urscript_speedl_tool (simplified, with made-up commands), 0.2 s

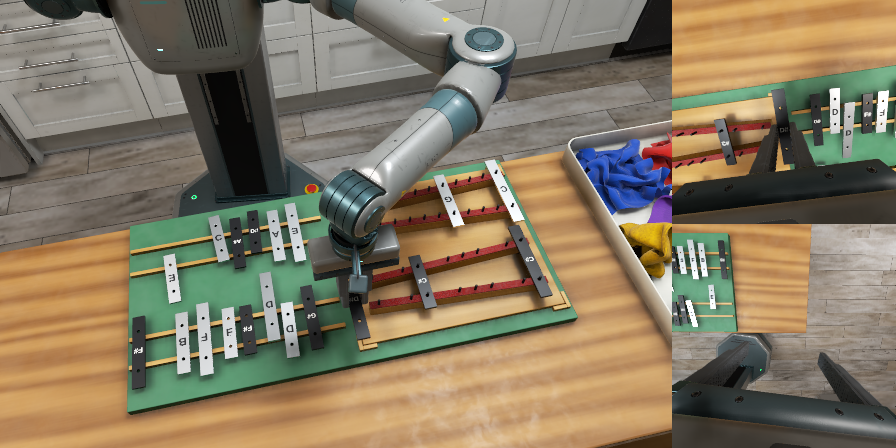R -660 586 577, 0 100 0, -100 0 -6, 128. L 5 829 430, 0 100 0, -98 0 -20, 21. Base. Camera 1727, -3 82 57, 100 3 0

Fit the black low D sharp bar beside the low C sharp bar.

right: speedl(in_tool([0.000, -0.002, 0.000, 0.00, 0.00, 0.00]), a=5)
right: rq_move(0)
left: speedl(in_tool([-0.015, -0.221, -0.007, 0.00, 0.00, 0.00]), a=5)
left: rq_move(255)
set_base([0.000, 0.000, 0.00])
